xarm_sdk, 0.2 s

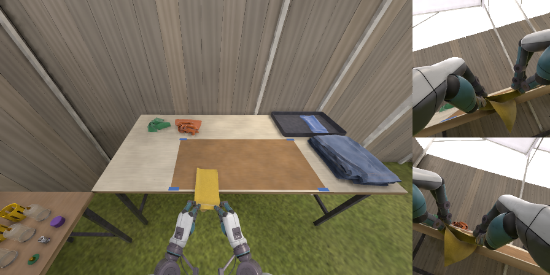R 390 -63 843, 80 34 -50, 53 0 85, 0, tips 20 48 154, 34 57 153, 6 61 154. L 391 47 843, 80 -35 -49, -53 -1 -85, 0, tips 18 -48 153, 30 -62 155, 6 -64 154. Base. Head 0 42. Camera 119 0 1550, 74 0 -67, 0 -100 0
right.set_servo_cartesian([389.8, -63.1, 842.8, 120.2, -10.5, 106.9])
right.set_gripper_position(0)
right.move_thumb(20.1, 47.7, 153.8)
right.move_index(34.5, 56.9, 153.0)
right.move_middle(6.1, 60.7, 153.7)
left.set_servo_cartesian([391.3, 47.3, 842.7, -120.0, -10.9, -107.2])
left.set_gripper_position(0)
left.move_thumb(18.3, -47.7, 153.1)
left.move_index(29.8, -62.3, 154.8)
left.move_middle(5.8, -63.6, 154.1)
base.move(0.0, 0.0, 0.0)
head.move(-0.1, 42.0)

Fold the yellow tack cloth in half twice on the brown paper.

right.set_servo_cartesian([384.1, -63.1, 822.3, 118.3, -10.0, 107.3])
right.set_gripper_position(2)
right.move_thumb(23.9, 75.4, 142.8)
right.move_index(28.5, 44.9, 147.0)
right.move_middle(6.7, 53.1, 149.7)
left.set_servo_cartesian([385.6, 48.4, 822.0, -118.7, -10.0, -107.4])
left.move_thumb(24.1, -74.7, 142.6)
left.move_index(28.6, -43.5, 146.7)
left.move_middle(6.8, -56.5, 150.6)
head.move(-0.1, 41.9)
